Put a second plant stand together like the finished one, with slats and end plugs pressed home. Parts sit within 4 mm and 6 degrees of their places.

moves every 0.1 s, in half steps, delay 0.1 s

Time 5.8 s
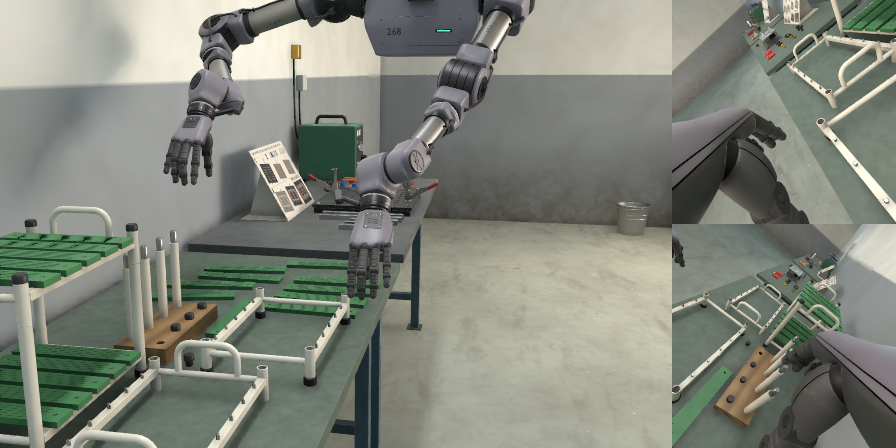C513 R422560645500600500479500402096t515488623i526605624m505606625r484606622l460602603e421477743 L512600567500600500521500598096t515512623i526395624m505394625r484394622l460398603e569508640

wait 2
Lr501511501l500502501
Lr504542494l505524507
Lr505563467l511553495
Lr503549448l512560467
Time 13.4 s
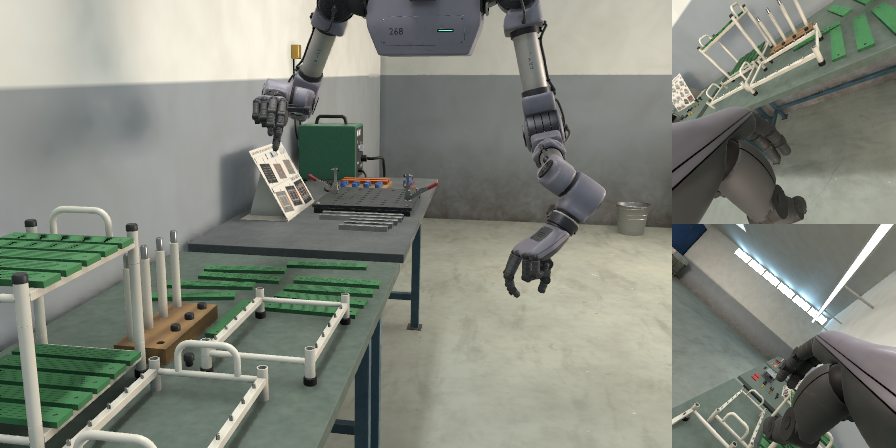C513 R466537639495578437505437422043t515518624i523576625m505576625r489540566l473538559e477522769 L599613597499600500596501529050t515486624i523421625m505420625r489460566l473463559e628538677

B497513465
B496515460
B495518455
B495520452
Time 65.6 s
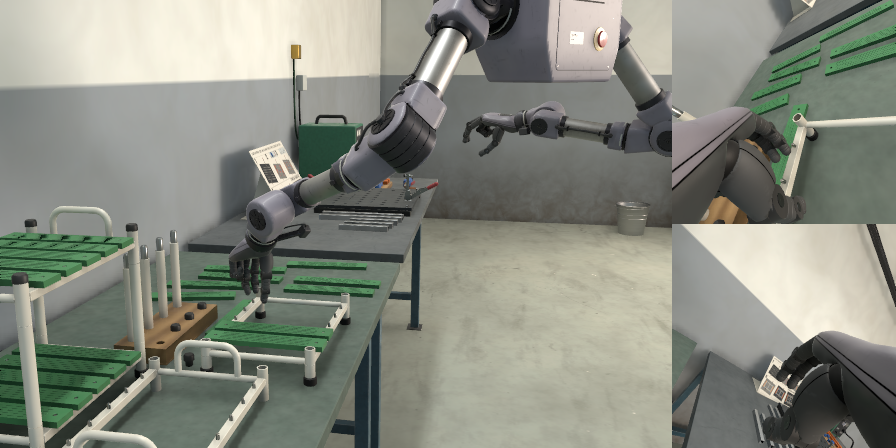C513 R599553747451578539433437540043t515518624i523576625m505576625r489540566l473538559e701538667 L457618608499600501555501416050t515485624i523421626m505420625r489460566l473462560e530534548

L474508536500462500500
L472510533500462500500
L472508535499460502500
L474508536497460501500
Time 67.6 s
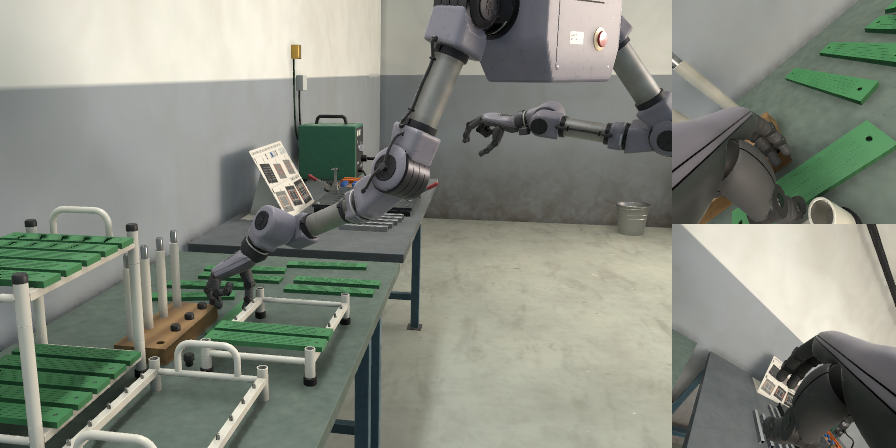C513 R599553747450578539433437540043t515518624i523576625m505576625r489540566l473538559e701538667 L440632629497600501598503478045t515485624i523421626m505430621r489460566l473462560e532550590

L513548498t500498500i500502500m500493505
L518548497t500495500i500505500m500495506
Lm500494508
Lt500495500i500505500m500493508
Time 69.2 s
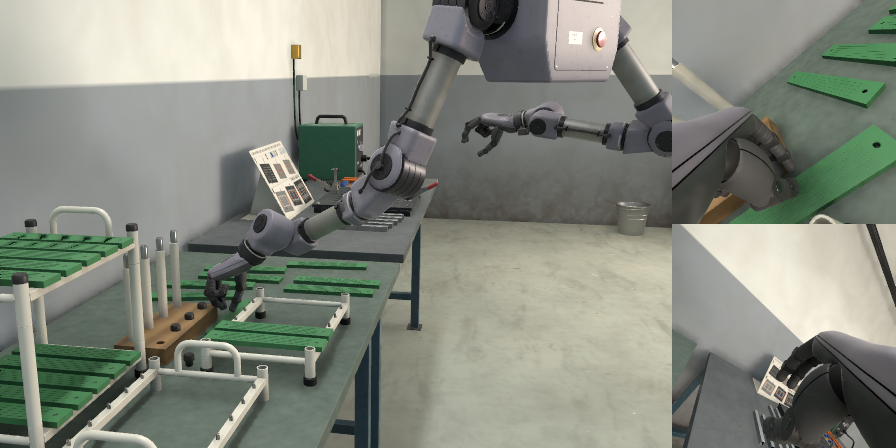C513 R598553747450577539433437540043t515518624i523576625m505576625r489540566l473538559e701538667 L438632629494600501597506478004t515465625i521446625m505445619r489460566l473462560e531550592

Lt500495500m500495506
Lt500495500
Lt500502500i500497499m500497506
L530542491t500507499i501490500m500492506
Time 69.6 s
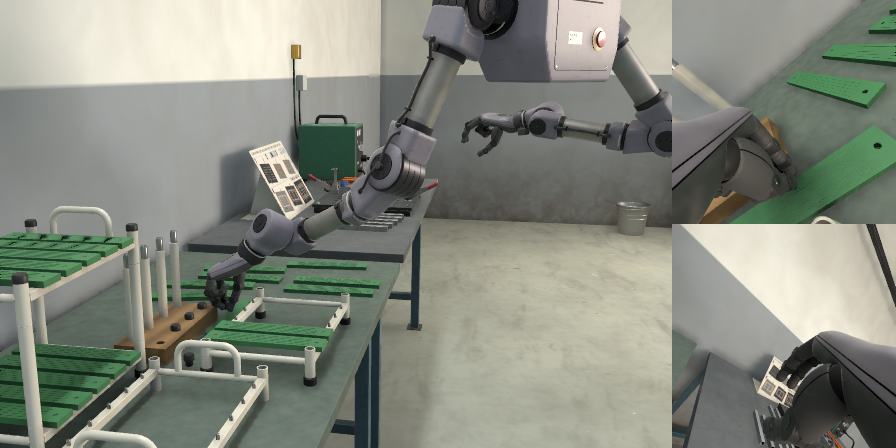C513 R598553747450577539433437540043t515518624i523576625m505576625r489540566l473538559e701538667 L437632630494600501597506477000t515460625i521449626m505446621r489460566l473462560e531550592

L530538491t500510500i501487500m500486507
L530532491t500511500i501486500m500481506
L526524492t500509500i501490500m500479505
L519512494m500480505
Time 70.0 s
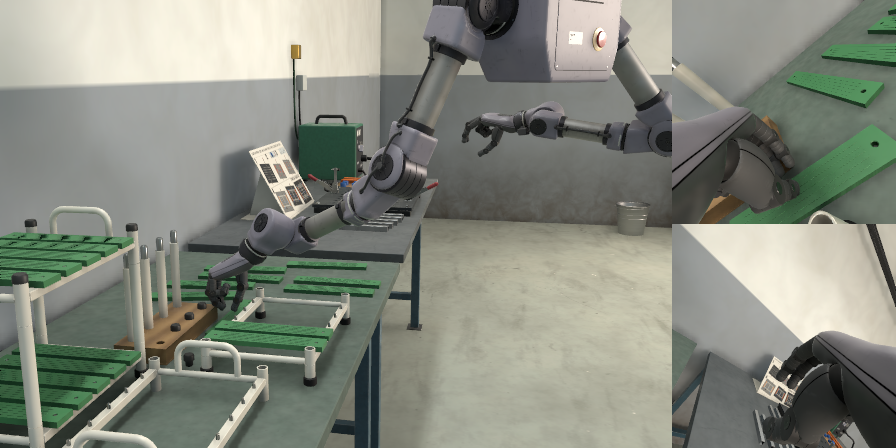C513 R599553747450578539433437540043t515518624i523576625m505576625r489540566l473538559e701538667 L439632629495600501597505478020t515471625i522435625m505439624r489460566l473462560e532551590

L512502496m500482504
L505492497
L501486498
L496488499m500493501
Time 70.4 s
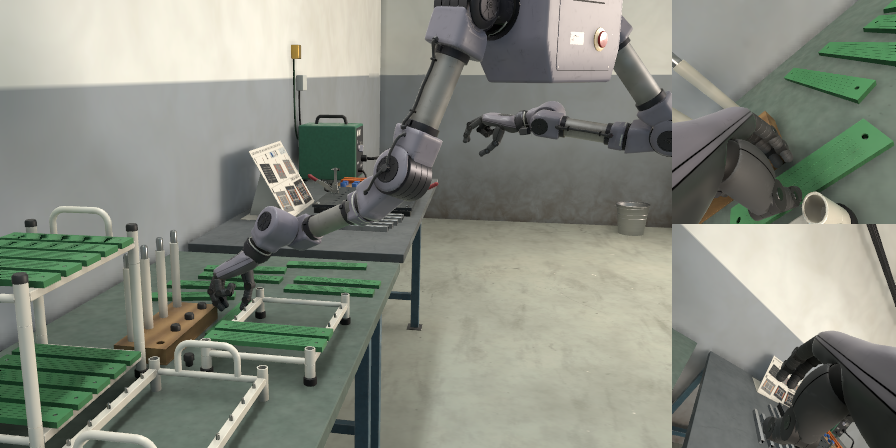C513 R599553747451578539433437540043t515518624i523576625m505576625r489540566l473538559e701538667 L442631629498600500598502478033t515475624i522431626m505424627r489460566l473462560e533551588

L498494499m500498500
Lm500501500
Lm500504499
L500500500m500508498
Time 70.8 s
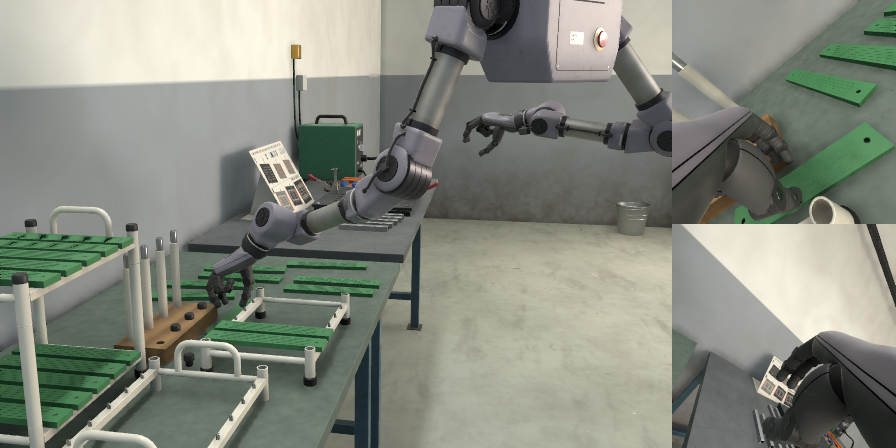C513 R599553747451578539433437540043t515518624i523576625m505576625r489540566l473538559e701538667 L441629628499600500598501478034t515475624i522431626m505422628r489460566l473462560e532551588

L500488500m500508498
L500474500
L501456498
L504444495m500501500
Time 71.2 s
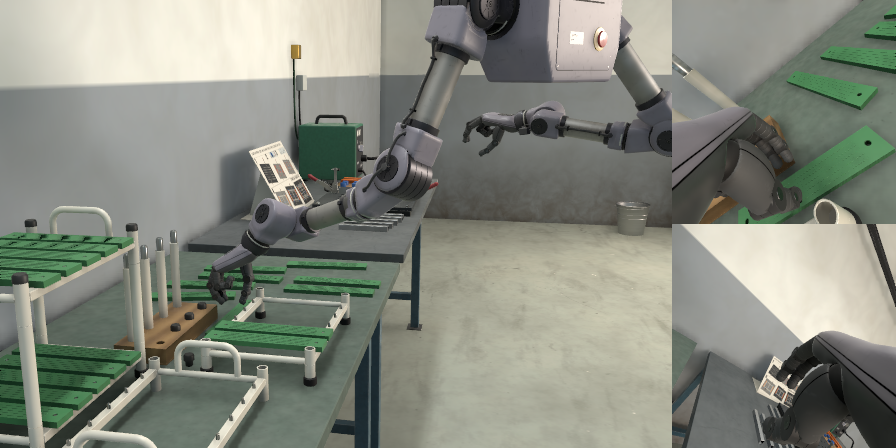C513 R599553747450578539433437540043t515518624i523576625m505576625r489540566l473538559e701538667 L441626628499600500598501478030t515475624i522431626m505430626r489460566l473462560e533550584

L511440487
L515446480501504498500
L518462477500518500500
L516478478500532500500
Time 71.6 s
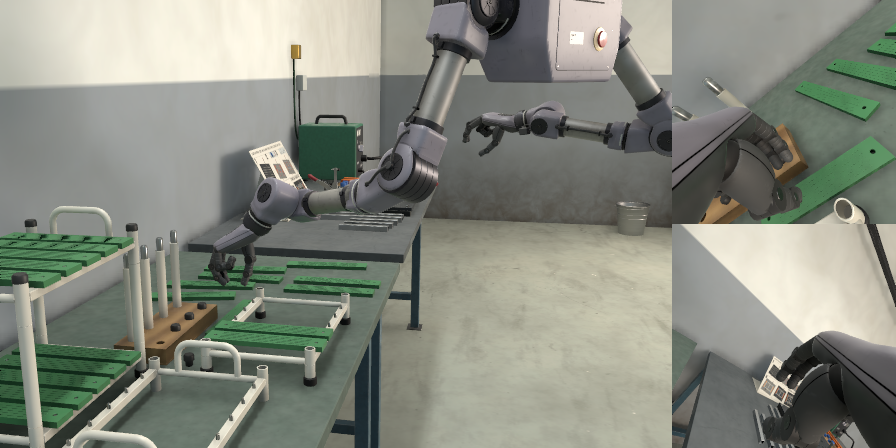C513 R599553747450578539433437540043t515518624i523576625m505576625r489540566l473538559e701538667 L444614625499600500597501476030t515475624i522431626m505431626r489460566l473462560e534548573

L518488477500538500500
L519490475500538500500
L522494471501538498500
L523498470503538499500
